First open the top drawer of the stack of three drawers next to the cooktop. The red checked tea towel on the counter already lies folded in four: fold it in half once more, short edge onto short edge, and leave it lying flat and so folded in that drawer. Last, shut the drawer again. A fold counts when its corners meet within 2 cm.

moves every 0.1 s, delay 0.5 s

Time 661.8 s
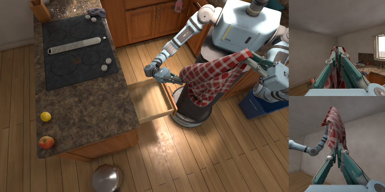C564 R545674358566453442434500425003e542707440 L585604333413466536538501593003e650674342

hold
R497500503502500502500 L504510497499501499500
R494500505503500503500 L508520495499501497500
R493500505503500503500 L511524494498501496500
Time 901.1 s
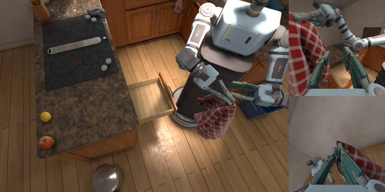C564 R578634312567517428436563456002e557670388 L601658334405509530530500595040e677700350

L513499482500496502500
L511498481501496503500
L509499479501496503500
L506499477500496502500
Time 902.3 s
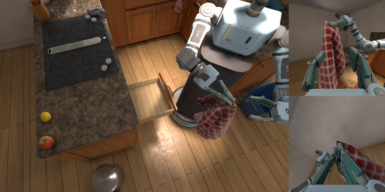C564 R579634311567518428436563456002e557670388 L613657310402500519519500598070e689693345

hold
hold
hold
hold
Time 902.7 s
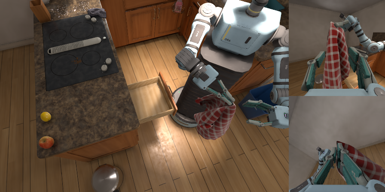C564 R578634311567517428436564456002e557670388 L609656306401500517517500599070e684691343

hold
hold
hold
hold
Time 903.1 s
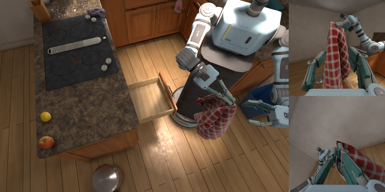C564 R579634312567517428436563456002e557670388 L610656306401500517517501599070e684691343

hold
hold
hold
hold
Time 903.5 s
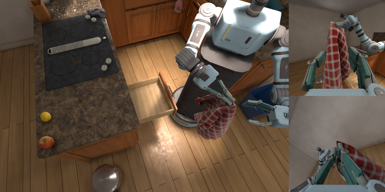C564 R578634312567517428436563456002e557670388 L609656306401500517517501599070e684691343

hold
hold
hold
hold
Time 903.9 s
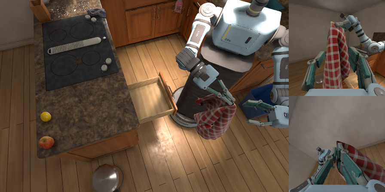C564 R578634312567517428436563456002e557670388 L609656306401500517517501599070e684691343

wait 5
R502499509500498500500 L499497506500503500500
R503499517500496500500 L498494512500506500500
R502499521500495500500 L497492515500507500500
R501499521500494500500 L496493516500508500500
R501500520500494500500 L496492516500508500500
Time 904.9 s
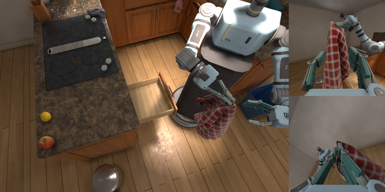C564 R578634312567517428436563456002e557670388 L609656306401500517517501599070e684691343

R501500520500494500500 L497492515500508500500
R502500520500494500500 L498492515500509500500
R503499520500494500500 L498493515500509500500
R502500520500494500500 L497493515500508500500
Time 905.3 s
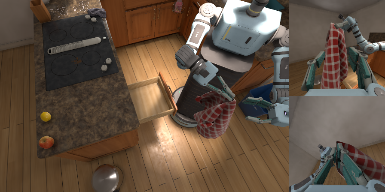C564 R579634317570517430438563454002e555672389 L609654309403500523523500597070e682690342

R502500519500495500500 L497494513500506500500
R501500512 L498496508499504500500
R501500505500498500500
hold
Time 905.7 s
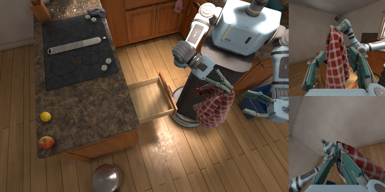C564 R580634325574517436441563449002e552674392 L607651316406500534534500594070e679689341

hold
hold
hold
hold
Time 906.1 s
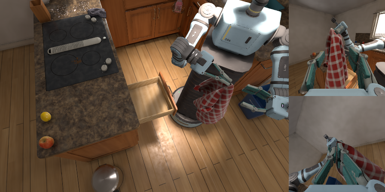C564 R580634332578517440444563446002e550676394 L606649321410500543543501590070e675687341

hold
hold
hold
hold
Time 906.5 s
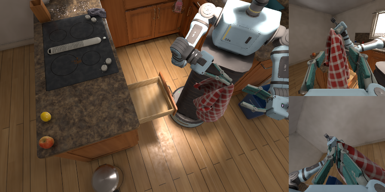C564 R581634332578518441445563446002e550676394 L606649321410500543543501590070e675687340

hold
hold
hold
hold
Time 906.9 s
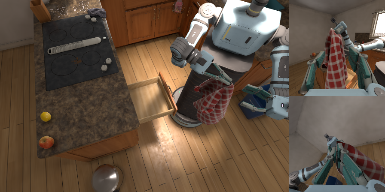C564 R580634333578517441445563446002e550676394 L606649321410500543543501590070e675687340

hold
hold
hold
hold
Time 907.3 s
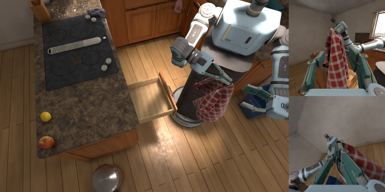C564 R581634333578518441445563446002e550676394 L606649321410500543543501590070e675687340

hold
hold
hold
hold
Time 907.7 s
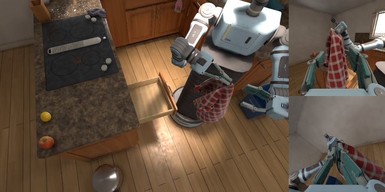C564 R580634333578518441445563446002e550676394 L606649321410500543543501590070e675687340

hold
hold
hold
hold
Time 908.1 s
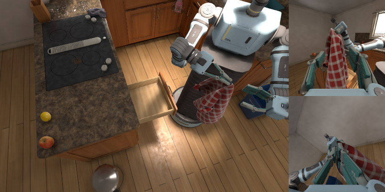C564 R581634333578518441445563446002e550676394 L606649321410500543543501590070e675687340

hold
hold
hold
hold
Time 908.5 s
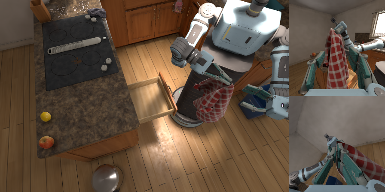C564 R581634333578518441445563446002e550676394 L606649321410500543543501590070e675687340

hold
hold
hold
hold
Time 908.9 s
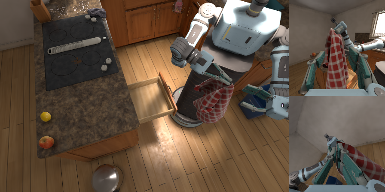C564 R581634333578518441445563446002e550676394 L606649321410500543543501590070e675687340

L498499502503496499496
L495498503506491498500
L493497503507488498500
R500499501 L492498504508487498500
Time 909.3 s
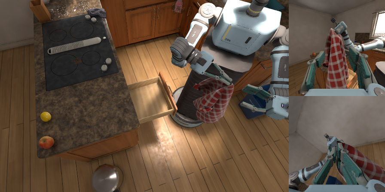C564 R581634333578518441445563446002e550676394 L606649321410500543543501590070e675687340

L492499504506490498500
L492499503504493499500
L491499502
L490499503501499500500
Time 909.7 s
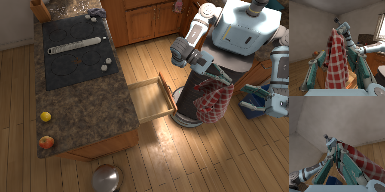C564 R580634332579518441445563446002e550676394 L605648321406500535535495594066e676689342

L490499503
L490499503
L490500503
L490500503
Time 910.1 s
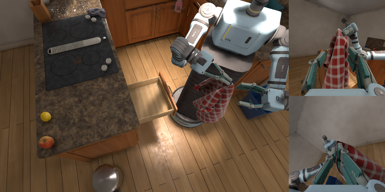C564 R581634333578518441445563446002e549676394 L601648323402500522521487597066e676694345

L490500502
L491500502
L495500501
L498500501
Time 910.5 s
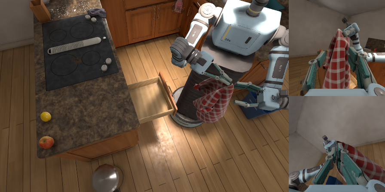C564 R580634333578518440445563446002e549676394 L596648324402500522521487597066e671694346

hold
hold
hold
hold
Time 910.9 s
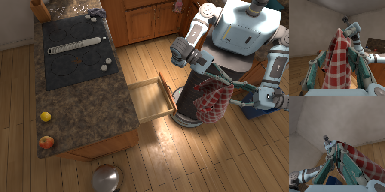C564 R580634333578518440445563446002e549676394 L592648325402500522522487597066e667694347

hold
hold
hold
hold
hold
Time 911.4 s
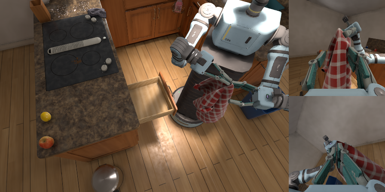C564 R580634333578518441445563446002e549676394 L592648325402500522521487597066e666694347

hold
hold
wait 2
L498499501
L496499502
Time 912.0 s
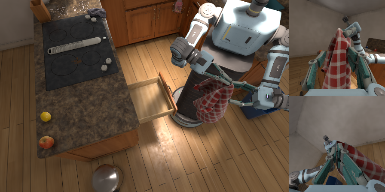C564 R580634333578518441445563446002e549676394 L592648325402500522521487597066e666694347

L495500504
L494500504
L494500503
L495500503
L497500502
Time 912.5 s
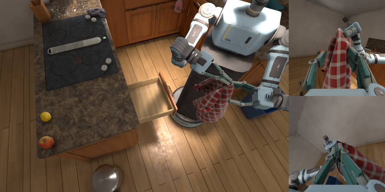C564 R580634333578518441445563446002e549676394 L592648325402500521521487597066e666694347

hold
hold
hold
hold
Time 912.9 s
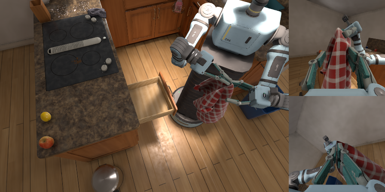C564 R580634333578518440445563446002e549676394 L589648326402500522521487597066e663695348

hold
hold
hold
hold
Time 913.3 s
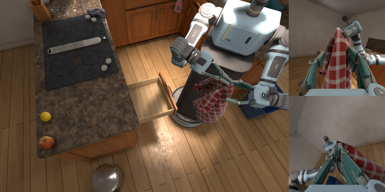C564 R580634333578518441445563446002e549676394 L589648326402500522521487597066e663695348

L500499500500500500460
L500499501500500500460
L500500501500500500460
L500500500500500500460
L499500499500500500490
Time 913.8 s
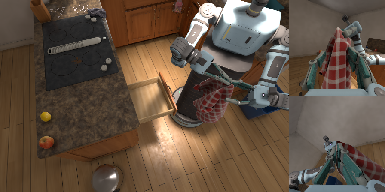C564 R580634333578518441445563446002e549676394 L589648326402500522521487597066e663695348

L500500500500500500491
L500500500500499500492
L500500500500499500490
L500500500500500500495
